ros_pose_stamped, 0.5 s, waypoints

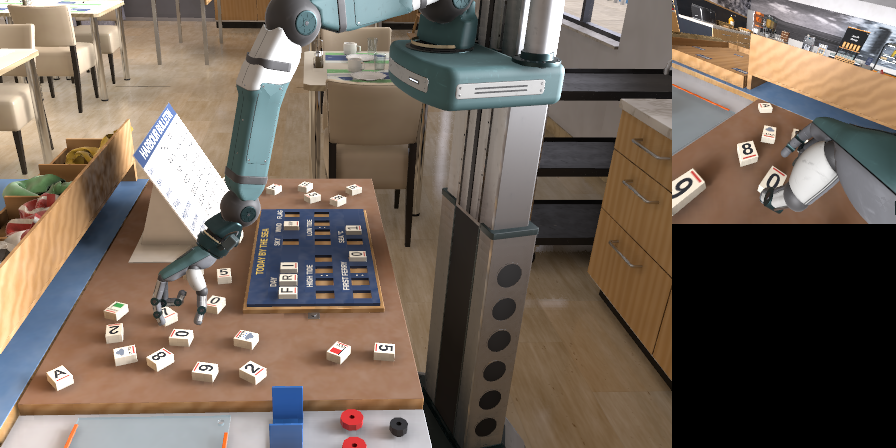R 635 199 852, 10 41 -91, 97 -23 0, 33, tips 15 13 124, 15 80 125, 7 43 74. Base. Camera 635 1239 1540, -25 -86 -44, -96 27 2
pose: {position: {x: 0.6351, y: 0.1987, z: 0.8523}, orientation: {x: -0.767, y: -0.604, z: -0.169, w: 0.136}}
gripper: {position: 0.0333}
thumb: {thumb_x: 0.0151, thumb_y: 0.0133, thumb_z: 0.1242}
index: {index_x: 0.0153, index_y: 0.0798, index_z: 0.1251}
middle: {middle_x: 0.0066, middle_y: 0.0435, middle_z: 0.0737}
base: {forward: 0.0000, left: 0.0000, turn_left: 0.000}

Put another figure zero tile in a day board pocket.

pose: {position: {x: 0.6344, y: 0.1961, z: 0.8201}, orientation: {x: -0.766, y: -0.604, z: -0.172, w: 0.134}}
gripper: {position: 0.0332}
thumb: {thumb_x: 0.0146, thumb_y: 0.0131, thumb_z: 0.1242}
index: {index_x: 0.0153, index_y: 0.0796, index_z: 0.1251}
middle: {middle_x: 0.0066, middle_y: 0.0435, middle_z: 0.0738}
base: {forward: -0.0001, left: 0.0000, turn_left: 0.000}
